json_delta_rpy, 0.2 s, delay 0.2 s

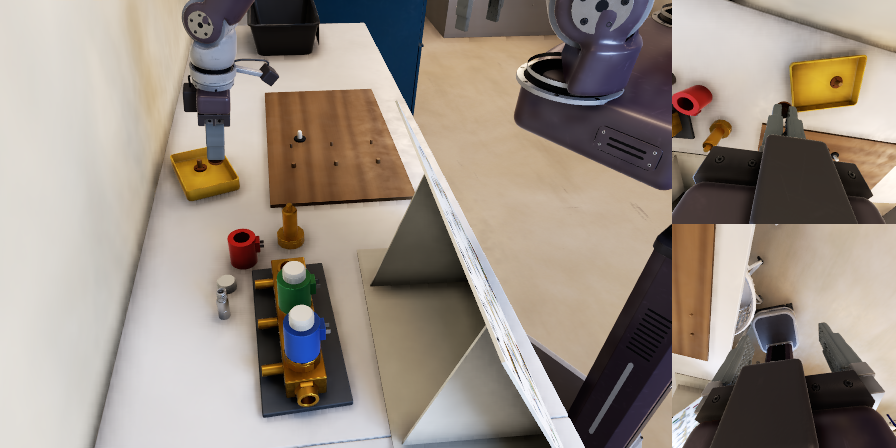R 453 -145 217, 0 0 -100, 0 -100 0, 94. L 484 486 111, 10 5 -99, 87 -50 6, 9. Base. Camera -235 828 571, 59 -51 -63, -64 -77 2

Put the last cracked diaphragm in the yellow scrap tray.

{"left": {"position": {"x": 17.1, "y": -2.4, "z": -18.4}, "grip": 0.06}}
